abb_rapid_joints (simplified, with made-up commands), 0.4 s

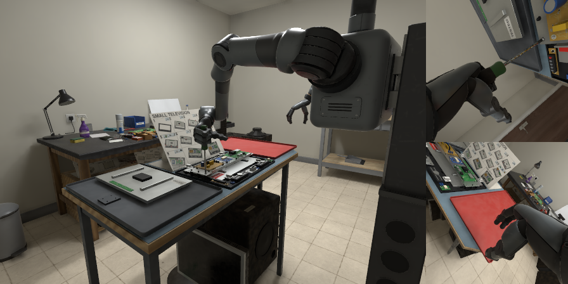R joints -44 98 16 82 -36 48 107, 447 -535 184, 0 0 -100, 86 51 0, 63, tips 16 7 123, 27 86 125, 6 86 125, -16 86 121. L joints 102 20 -130 70 131 -115 88, 458 189 176, -95 16 -27, -22 -95 22, 26, tips 16 6 124, 24 -37 70, 6 -37 67, -13 -38 58. Torso joints 736. Base. Camera -131 809 370, 67 -71 -22, -73 -69 -1
T_ROB_R: MoveAbsJ [-44.2,97.7,16.5,82.4,-35.8,47.9,107.0], v10, fine, tool0;
T_ROB_R: g_MoveTo 62.5;
T_ROB_R: Set_thumb [16.5,7.1,123.4];
T_ROB_R: Set_index [27.1,86.0,124.7];
T_ROB_R: Set_middle [5.6,86.2,124.8];
T_ROB_R: Set_ring [-16.1,86.0,121.2];
T_ROB_L: MoveAbsJ [102.2,20.0,-130.1,70.5,130.7,-115.1,88.0], v10, fine, tool0;
T_ROB_L: g_MoveTo 26.3;
T_ROB_L: Set_thumb [16.5,5.9,123.6];
T_ROB_L: Set_index [24.0,-36.5,70.4];
T_ROB_L: Set_middle [5.6,-37.2,67.3];
T_ROB_L: Set_ring [-13.1,-37.8,58.0];
Set_torso [735.9];
Set_base [0.0,0.0,0.0];

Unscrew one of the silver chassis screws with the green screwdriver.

T_ROB_R: MoveAbsJ [-44.3,97.6,16.7,82.4,-36.0,48.0,107.1], v10, fine, tool0;
T_ROB_R: g_MoveTo 62.0;
T_ROB_R: Set_thumb [16.7,7.7,123.4];
T_ROB_R: Set_index [27.3,85.3,124.7];
T_ROB_R: Set_middle [5.6,86.8,124.6];
T_ROB_R: Set_ring [-16.3,86.0,121.2];
T_ROB_L: MoveAbsJ [103.0,20.5,-130.0,71.7,130.9,-115.1,88.2], v20, fine, tool0;
T_ROB_L: g_MoveTo 26.8;
T_ROB_L: Set_thumb [16.5,6.0,123.5];
T_ROB_L: Set_index [23.8,-37.1,69.1];
T_ROB_L: Set_middle [5.6,-38.2,64.9];
T_ROB_L: Set_ring [-13.0,-39.2,56.0];
